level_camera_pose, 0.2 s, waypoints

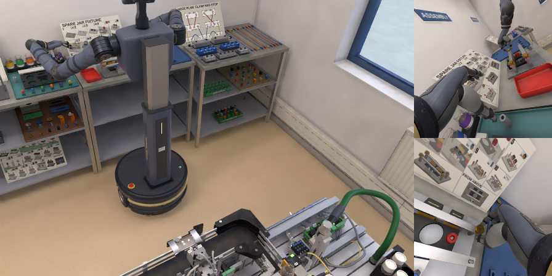R -475 1160 2211, 0 100 0, -41 0 91, 10, tips 14 29 124, 15 64 126, 6 45 69, -10 42 62, -22 41 56. L -853 1104 2039, 33 86 38, -56 50 -66, 96, tips 15 12 123, 21 -106 124, 4 -106 125, -13 -107 122, -28 -104 102. Base. Camera 1247, 5 65 76, 100 -8 0
R381790803500600500459500591010t500500500i500500500m500500500r500500500l500500500 L287776760533586538444550434096t500500500i500500500m500500500r500500500l500500500 B500500500

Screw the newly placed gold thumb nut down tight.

R381790803500600500459500591015t501495500i499505500m500500498l500500499 L287776760533586538444551434096 B500500501
